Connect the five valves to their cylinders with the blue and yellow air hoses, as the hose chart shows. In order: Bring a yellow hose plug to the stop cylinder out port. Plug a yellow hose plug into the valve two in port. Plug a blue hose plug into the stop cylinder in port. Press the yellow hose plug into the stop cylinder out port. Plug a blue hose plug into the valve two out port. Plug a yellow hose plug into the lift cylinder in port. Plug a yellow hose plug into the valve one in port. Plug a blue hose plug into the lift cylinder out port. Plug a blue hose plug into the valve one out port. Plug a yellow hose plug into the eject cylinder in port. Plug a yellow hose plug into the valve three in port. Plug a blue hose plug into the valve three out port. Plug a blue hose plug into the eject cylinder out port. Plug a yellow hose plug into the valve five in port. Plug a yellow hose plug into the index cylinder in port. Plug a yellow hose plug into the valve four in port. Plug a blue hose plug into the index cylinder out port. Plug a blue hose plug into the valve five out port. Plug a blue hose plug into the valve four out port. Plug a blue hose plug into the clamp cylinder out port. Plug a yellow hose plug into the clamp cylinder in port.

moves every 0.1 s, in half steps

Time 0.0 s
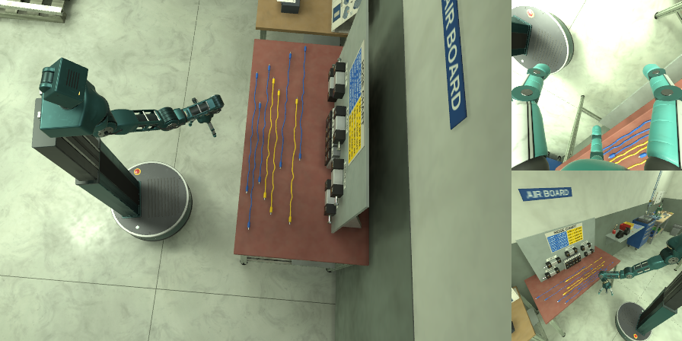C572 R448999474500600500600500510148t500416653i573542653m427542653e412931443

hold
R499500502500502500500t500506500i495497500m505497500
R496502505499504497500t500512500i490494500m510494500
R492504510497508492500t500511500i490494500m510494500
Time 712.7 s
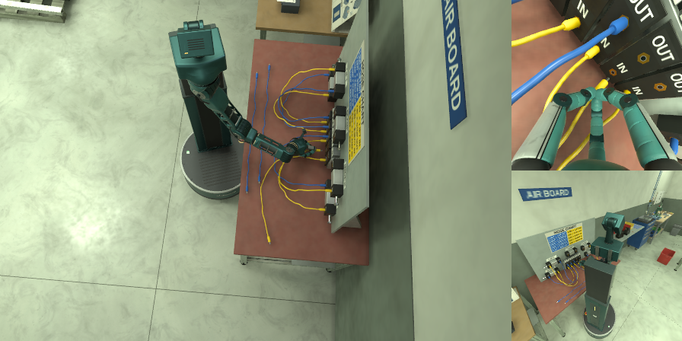C572 R594999444578562510528480406000t500490654i505503652m492505654e496967449

R504498500501500503500
R512498498500500504500
R517496500500498504500
R515496500500498504500
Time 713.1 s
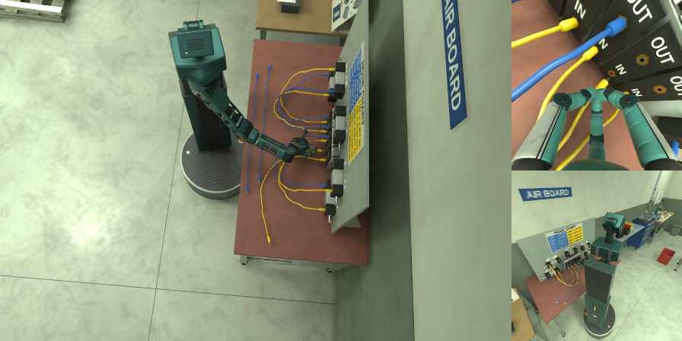C572 R595999443577563510528481406000t500490654i505503652m492505654e499965448

R513496501
R509498499
R506500500
R507498498
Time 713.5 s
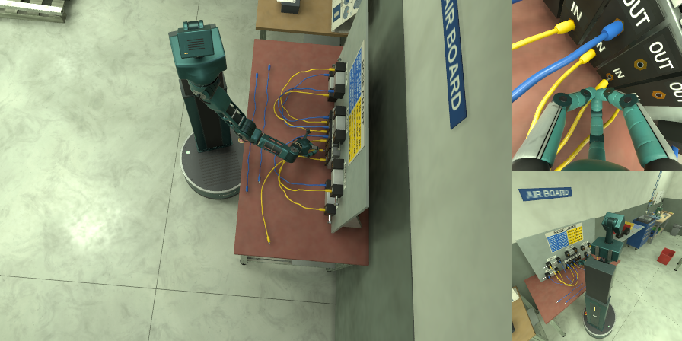C572 R598999444576564511529482406000t500490654i505503652m492505654e501963447

R509498499
R506500500
R506500500
R507498498
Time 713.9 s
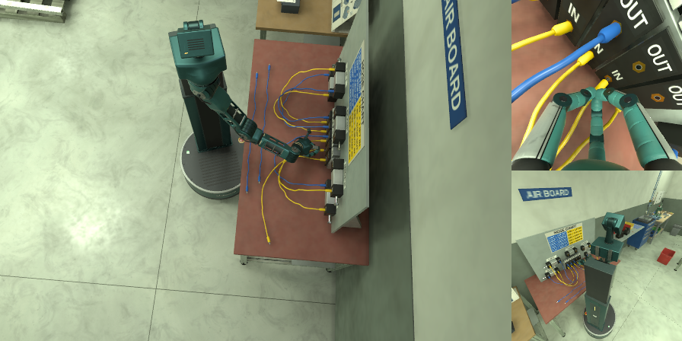C572 R599999444576564511529482406000t500490654i505503651m492505654e503962447

R510498497t500510495i493496496m512493493
R512498498t500511494i491495495m514492492
R510498497t500513494i490494494m515491491
Rt500514492i488493492m517490489
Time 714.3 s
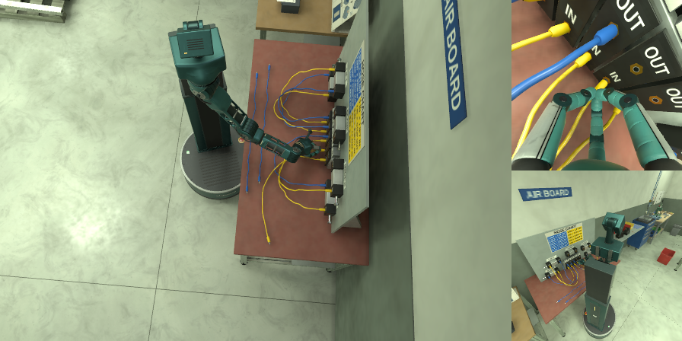C572 R600999443576565511530482406000t500491654i504503651m492505654e504961446

Rt500515492i487492491m519489488
Rt500516491i485492490m520488487
hold
hold
hold
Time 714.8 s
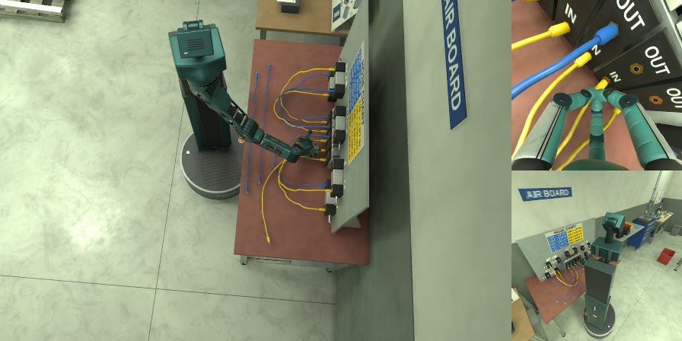C572 R600999443576565511530482406000t500491653i504502651m492504654e504961446

R500500500500500500500
hold
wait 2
R500500500
hold
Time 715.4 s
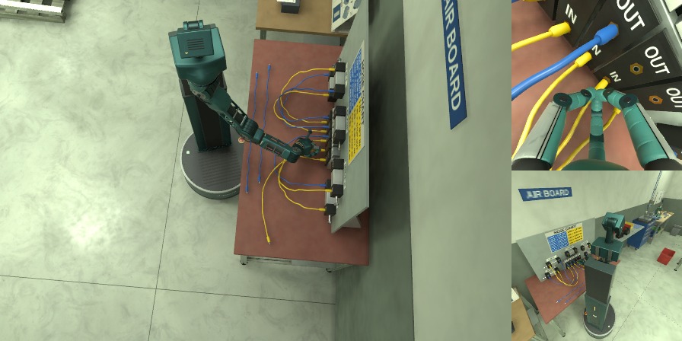C572 R600999443576565511530482406000t500491653i504502651m492504654e504961446

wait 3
Rt500512493i490494493m515491490
R503502499t500502497i500500498m504498495
Rt500494499i509505501m495503498
R503500499t500492499i511506502m493504499
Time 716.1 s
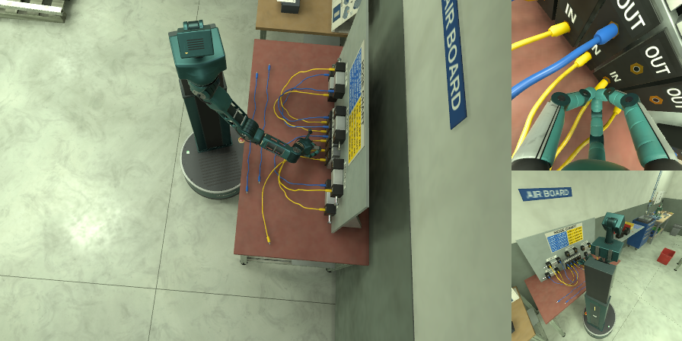C572 R600999443576565511530482406002t500489652i506503650m491505652e504961446

Rt500492500m492504500
Rt500495500i505503501m495503501
Rt500499500m498501500
hold
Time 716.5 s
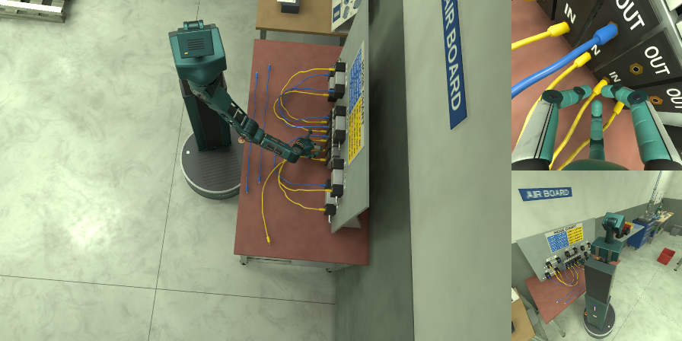C572 R601999443576565511530482406019t500482652i515508652m485509652e504961446

R497500501
R496500500
R496502500499504491500
R496504500499506480500
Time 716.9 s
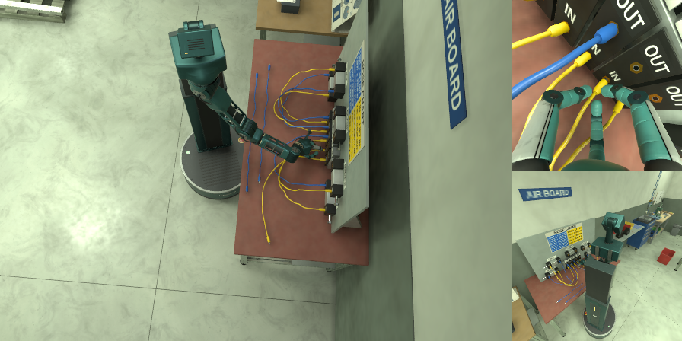C572 R600999443578561510527480406018t500482652i515509652m485509652e503962447

R497506503499508474500
R497506503498508473500
R497508503498508473500
R497508503499508474500
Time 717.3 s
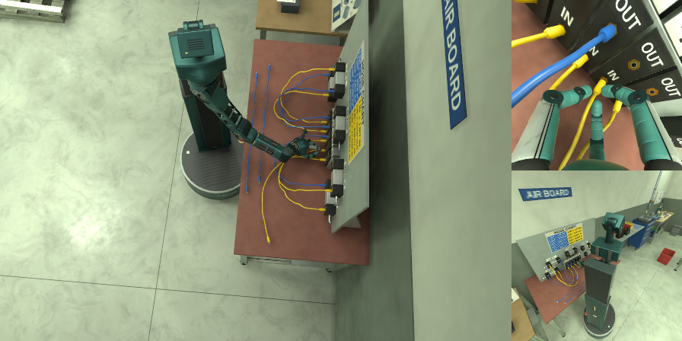C572 R600999444588547505519475405018t500482652i515509652m485509652e496967449

R499508504499508474500
R499506504499506474500
R497504501498504482500m500500501
hold
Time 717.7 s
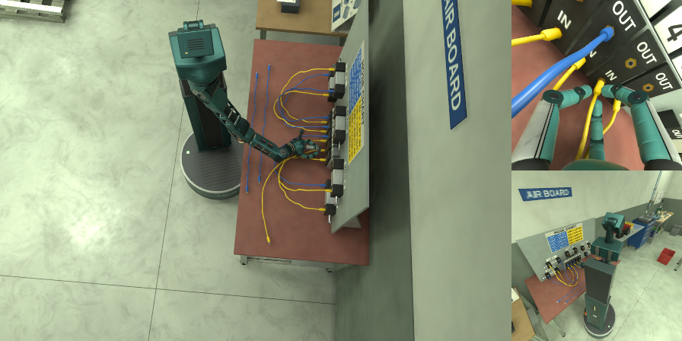C572 R600999444595532501510472404018t500482652i515509652m485509652e494968451

hold
Rt500501500i499499500m502499500
Rt500505500i496498500m505497499
hold
Rt500505500i496498500m504498500
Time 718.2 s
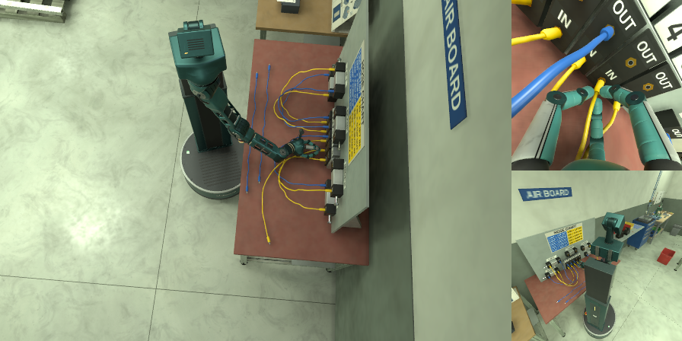C572 R599999444595532501510472404011t500486652i512507653m488507652e493968451

Rt500504498i493496497m507496497
Rt500501500i499499500m501500500
Rt500503499i497498498m504498498
Rt500507497i493496496m509495495
Rt500511494i488493492m514492491
Rt500510495i490494494m513492492
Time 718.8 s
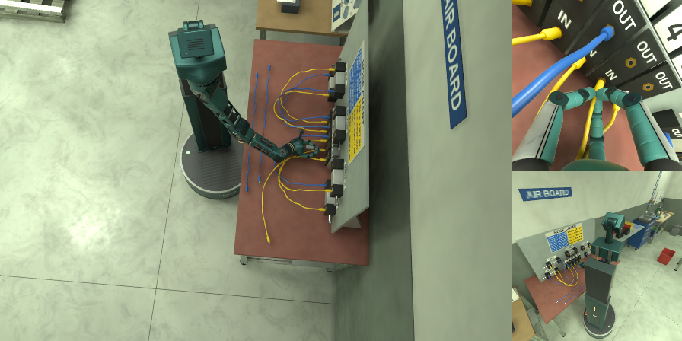C572 R599999444595532501510472404003t500489652i506504650m491505652e493968451

Rt500507497i494497497m509495495
Rt500506498i496498498m508496496
Rt500505498i497498499m506496497
Rt500503499i499500500m504497498
hold
R502500501m504498498
R504500500
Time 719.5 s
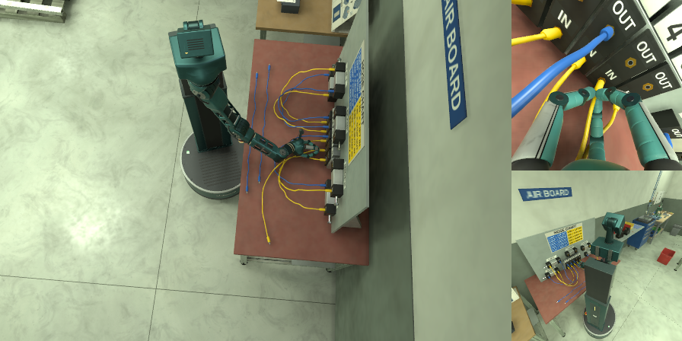C572 R599999444595532501510472404003t500489652i506503650m491505652e493968451

R510500497
R513500494
R517498496
R520498497
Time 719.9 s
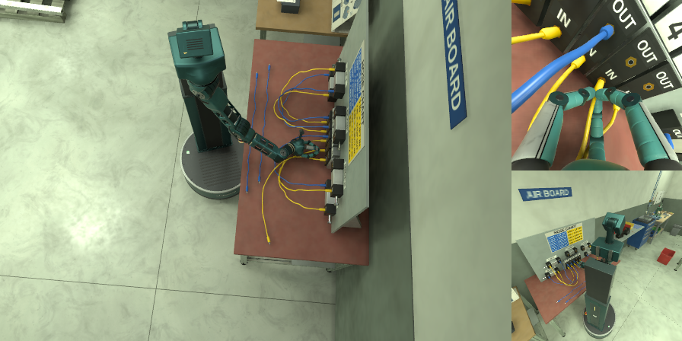C572 R600999444595532501510473404003t500489652i506503650m491505652e495967450

R523496496
R523496496m505497497
R521498495t500505498i498499500m506496497
hold
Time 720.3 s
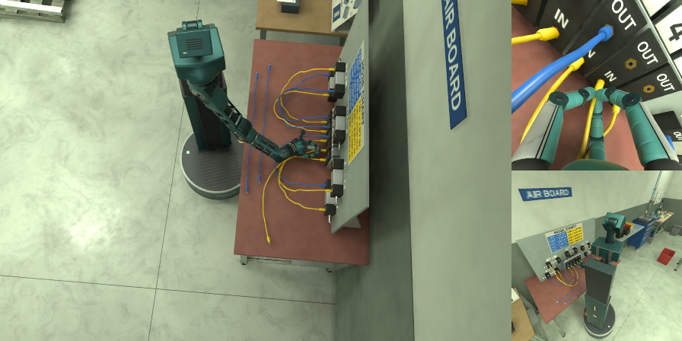C572 R601999444595532501510473404002t500489652i505503650m491505652e497966449

Ri497499499m507496497
hold
hold
R508496497i498499500m506497497
